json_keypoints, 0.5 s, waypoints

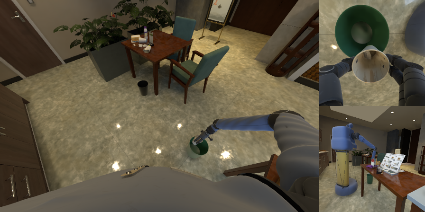R 573 -403 398, -6 24 -97, -69 69 21, 71, tips 0 -52 177, 15 42 178, -15 43 178. Base. Camera 130 -2 1588, 59 5 -80, 8 -100 -1
{"arm": {"points": [580.7, -431.7, 514.6, 604.7, -434.8, 388.5, 541.6, -371.7, 408.1], "thumb": [0.0, -51.6, 177.0], "index": [15.2, 41.9, 178.4], "middle": [-15.2, 42.7, 178.4]}, "base": [0.0, 0.0, 0.000]}

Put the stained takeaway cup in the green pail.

{"arm": {"points": [551.9, -445.7, 353.8, 591.2, -460.4, 232.7, 524.3, -400.4, 237.2], "thumb": [0.0, -50.8, 177.0], "index": [15.2, 40.4, 178.2], "middle": [-15.2, 41.8, 178.3]}, "base": [0.2, 0.1, 0.000]}
